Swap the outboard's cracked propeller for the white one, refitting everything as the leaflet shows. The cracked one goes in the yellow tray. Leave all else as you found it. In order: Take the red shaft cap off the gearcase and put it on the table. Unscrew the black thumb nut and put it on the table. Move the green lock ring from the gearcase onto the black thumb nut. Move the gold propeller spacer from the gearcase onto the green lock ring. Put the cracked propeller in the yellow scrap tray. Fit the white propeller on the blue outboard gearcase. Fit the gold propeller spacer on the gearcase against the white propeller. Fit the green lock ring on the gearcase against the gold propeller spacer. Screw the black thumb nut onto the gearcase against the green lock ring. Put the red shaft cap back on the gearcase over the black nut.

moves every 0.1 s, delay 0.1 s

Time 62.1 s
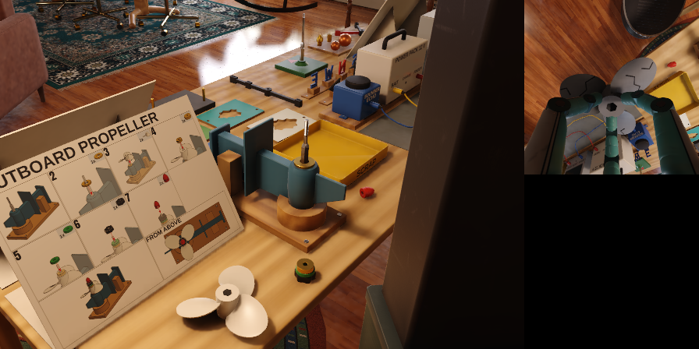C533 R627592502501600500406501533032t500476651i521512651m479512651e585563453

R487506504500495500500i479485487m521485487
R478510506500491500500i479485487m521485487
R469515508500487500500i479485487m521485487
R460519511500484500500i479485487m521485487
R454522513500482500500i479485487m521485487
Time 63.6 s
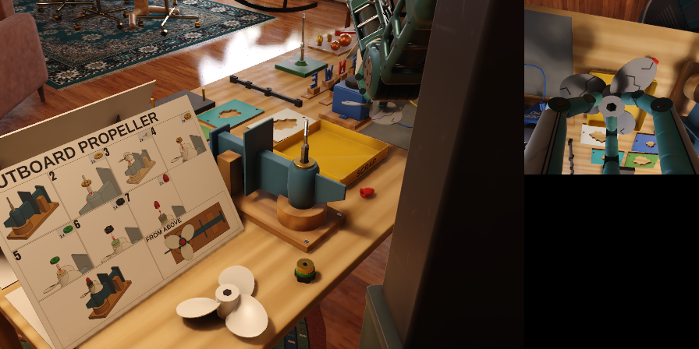C533 R567623519501600499412500452032t500476651i521512651m479512651e555577446

R461530512501484500500i480484487m521484487
R466530510501486501500i480484487m521484487
R475531508501489501500i480484487m521484487
R484532505500493500500i480484488m521484487
R493530503i480484488m521484487
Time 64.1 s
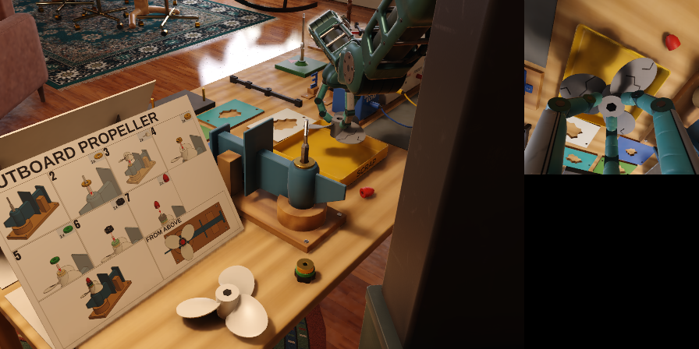C533 R547640524501600500429500429032t500476651i521512651m479512651e547575447

R498528502501499500500i480484488m521484487
R500523500i480484488m521484487
R500518500i480484488m521484487
R500514500i480484488m521484487
R500509500i480484488m521484487
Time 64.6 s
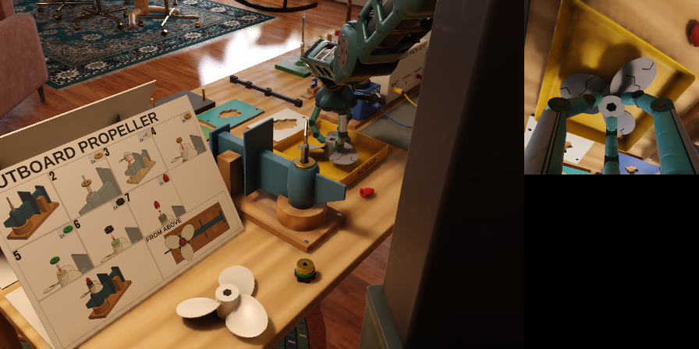C533 R545654525501600500431500427032t500476651i521512651m479512651e545569453

R500504500i480484488m521484487
Ri480484487m520484487
Ri480484487m520484487
Ri480484487m520484487
R500500501500500500500t500518491i480484487m520484487
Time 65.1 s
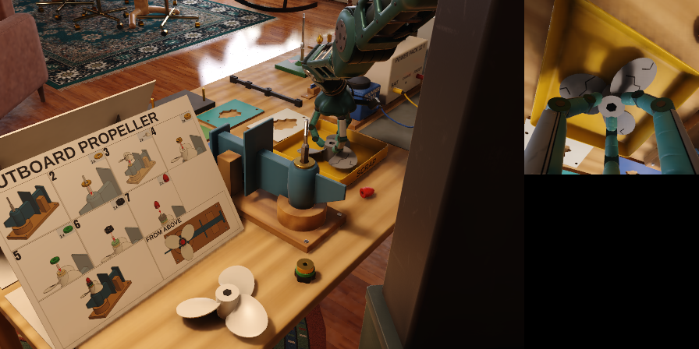C533 R545656525501600500431501427032t500476651i521512651m479512651e544565457

Ri480484487m520484487
R500500500i480484488m520484487
Ri480484488m520484488
R500499500i480484488m520484488 B500500500
Ri480484488m520484488
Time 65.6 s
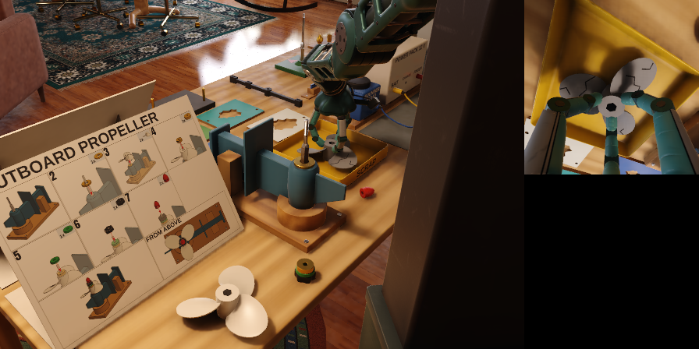C533 R545656525501600501431501427032t500476651i521512651m479512651e544566456

Ri480484488m520484488
Ri481484488m520483488
Rt500518492i481486489m520485488
R500501499t500509496i491492495m510492495
R501503498t500499500i500500501m501500500
R501503498499500500500i501500500m499500500
Rt500499500i501501500m499501500
Rt500499500i502501500m499501500
Rt500497500i503502500m498501500
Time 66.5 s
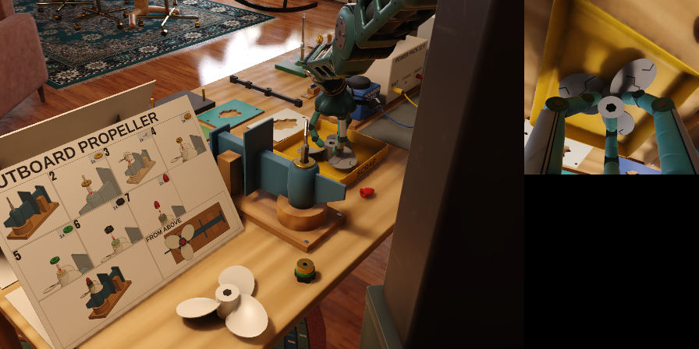C533 R545656525501600500431500427036t500473651i522513651m477513651e544564457

Rt500492500i506504500m493504500
Rt500493501i506504501m493504501
hold
Ri503502501
hold
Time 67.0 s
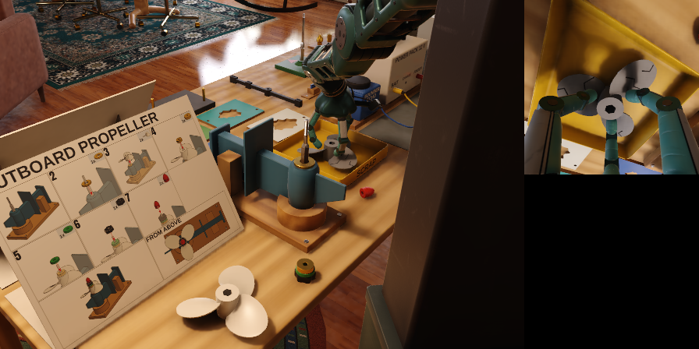C533 R545657525501600500431500427052t500465652i529517652m470517652e544564457

hold
R500496500
R500489500
R499479500
R498469500500501500500
R494459498500503500500
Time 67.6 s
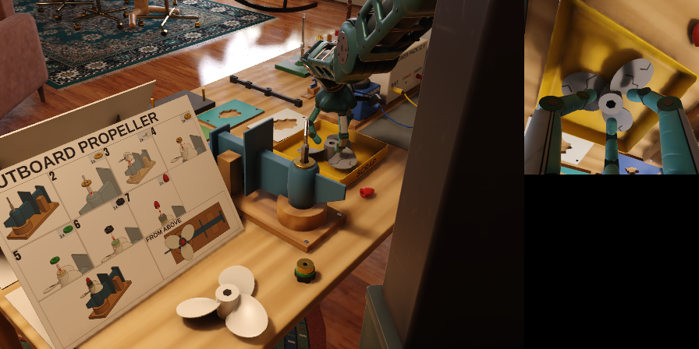C533 R545652525501600500431500427053t500465652i530517652m470518652e545570452

R490452495500506500500
R485447493500509500500
R482446493499512500500
R479446493499513500500
R479446493500514500500
